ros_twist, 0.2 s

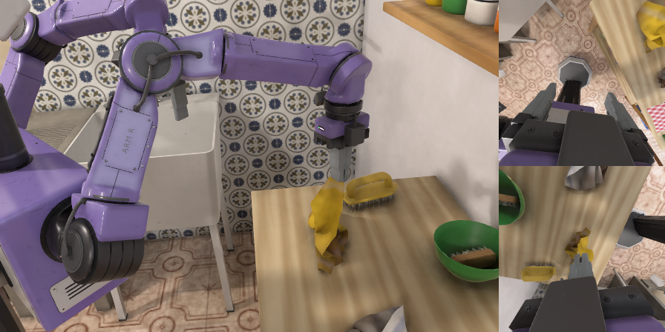R 506 -392 239, -7 -3 -100, -95 31 6, 2. L 355 -53 357, 0 0 -100, 0 -100 0, 94. Camera -105 -764 684, 60 62 -51, 68 -73 -8

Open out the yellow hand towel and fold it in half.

right_twist: {linear: {x: 0.050, y: 0.050, z: 0.215}, angular: {x: -0.04, y: -0.10, z: 0.64}}
right_gripper: {position: 0.006}
left_twist: {linear: {x: 0.000, y: 0.000, z: 0.000}, angular: {x: 0.00, y: 0.00, z: 0.00}}
left_gripper: {position: 0.094}
